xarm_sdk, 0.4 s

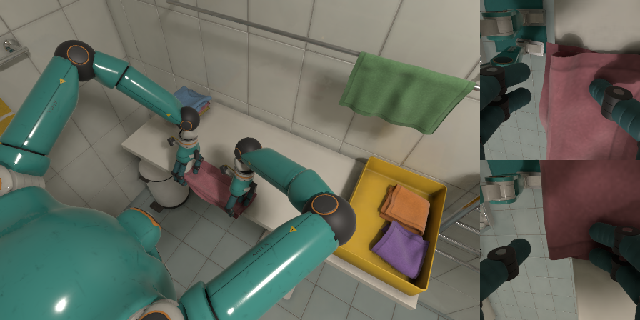R 413 -87 886, -24 2 -97, 97 -1 -24, 48, tips 0 -33 146, 12 32 147, -12 32 147. L 413 122 885, -23 0 -97, 97 0 -23, 48, tips 0 33 146, 12 -32 146, -12 -32 147. Base. Camera 94 -349 1667, 48 37 -79, 58 -81 -2
right.set_servo_cartesian([413.1, -87.4, 885.6, -166.3, -0.9, 89.5])
right.set_gripper_position(322)
right.move_thumb(0.0, -32.9, 145.5)
right.move_index(11.5, 31.7, 146.7)
right.move_middle(-11.5, 32.1, 146.6)
left.set_servo_cartesian([413.1, 122.3, 885.3, -166.9, 0.2, 89.9])
left.set_gripper_position(322)
left.move_thumb(0.0, 33.0, 145.7)
left.move_index(11.5, -31.9, 146.3)
left.move_middle(-11.5, -31.8, 146.5)
base.move(0.0, 0.0, 0.0)

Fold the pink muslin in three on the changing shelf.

right.set_servo_cartesian([406.7, -89.9, 884.6, -166.2, -0.9, 91.6])
right.set_gripper_position(327)
right.move_thumb(0.0, -33.2, 145.5)
right.move_index(11.5, 31.2, 146.7)
right.move_middle(-11.5, 32.6, 147.2)
left.set_servo_cartesian([398.1, 119.9, 884.3, -166.4, 0.1, 92.4])
left.move_thumb(0.0, 33.0, 144.6)
left.move_index(11.5, -31.5, 146.3)
left.move_middle(-11.5, -31.4, 146.5)
